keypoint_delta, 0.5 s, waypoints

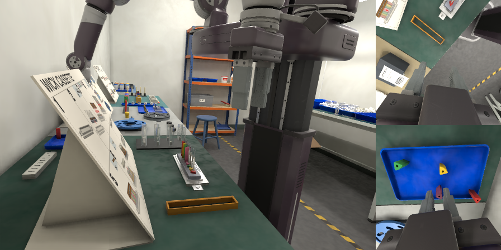R -370 225 792, 1 100 0, -92 0 -38, 22. L 119 52 416, 0 100 0, 76 0 65, 50. Base. Camera 284, 2 24 97, 100 -6 0

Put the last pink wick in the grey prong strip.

R499513500500501499500501499 L500500500 B500500500
